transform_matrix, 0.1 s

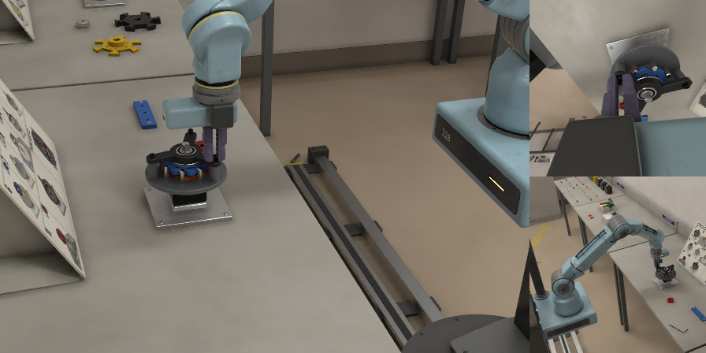R 639 70 116, 0 1 -100, 100 -2 0, 7. Base. Camera 921 1213 743, -26 -83 -49, -96 29 2
matrix: 0.021 1.000 0.000 0.639 1.000 -0.021 0.011 0.070 0.011 0.000 -1.000 0.116; gripper: 0.007
base: 0.000 0.000 0.000

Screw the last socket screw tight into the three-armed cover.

matrix: 0.333 0.943 0.000 0.639 0.943 -0.333 0.002 0.072 0.002 -0.001 -1.000 0.116; gripper: 0.004
